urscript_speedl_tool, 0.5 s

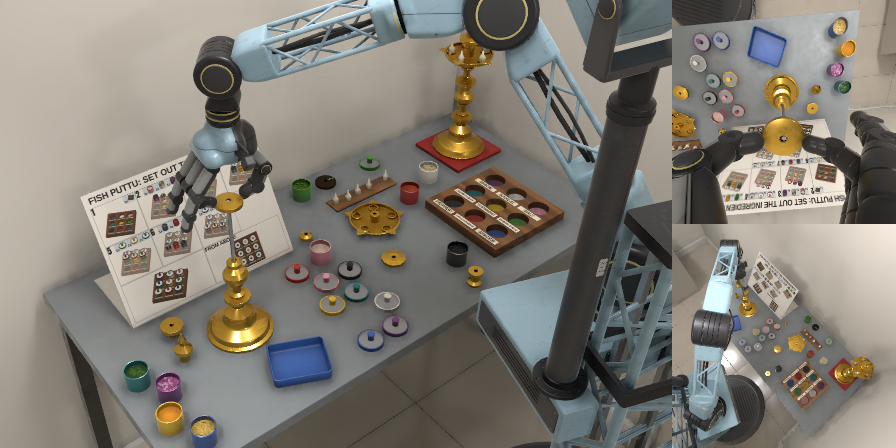R -199 939 1235, -3 100 0, -86 -3 -50, 45, tips 0 -36 159, 30 95 176, 0 32 161, -30 98 175. Base. Camera 1284, 0 63 78, 100 0 0

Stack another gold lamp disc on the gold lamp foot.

speedl(in_tool([0.004, -0.002, 0.067, 0.00, -0.45, -0.01]), a=5)
rq_move(205)
set_thumb([0.000, 0.000, 0.000])
set_index([0.000, 0.000, 0.000])
set_middle([0.000, 0.000, 0.000])
set_ring([0.000, 0.000, 0.000])
set_base([0.000, 0.000, 0.000])
